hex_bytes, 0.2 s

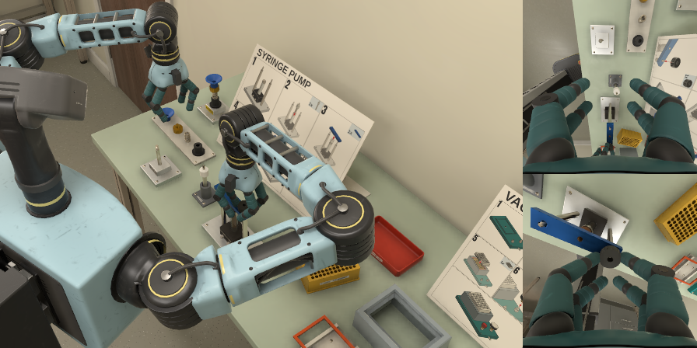R -43 901 806, -4 100 -8, 89 0 -46, 22, tips 19 -19 131, 19 20 131, -19 12 128, -19 -11 128. L -205 817 1050, 0 100 0, 80 0 60, 51, tips 19 34 131, 19 -34 131, -19 -34 131, -19 34 131. Base. Camera 1069, 0 70 71, 100 0 0

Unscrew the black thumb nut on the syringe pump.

81585F7FA78C805273EFA8008307EC8007A57D98007AA7E28008557E2800800800800800800896800800800800800800800800800800800800800800800
